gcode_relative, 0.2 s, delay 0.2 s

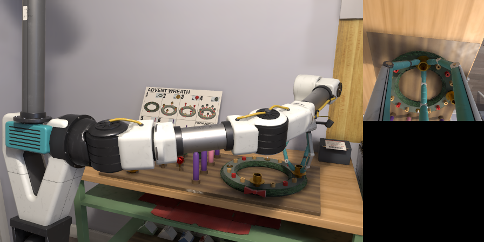R 589 -627 919, 0 0 -100, -92 40 0, 22, tips 0 -18 198, 14 8 199, -15 10 199. Base. Camera -540 -656 1371, 89 38 -25, 39 -92 -1

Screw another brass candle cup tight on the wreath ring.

G91 G1 X-0.3 Y-0.2 Z-0.1 A-0.2 B-0.2 C-23.6 S7.9
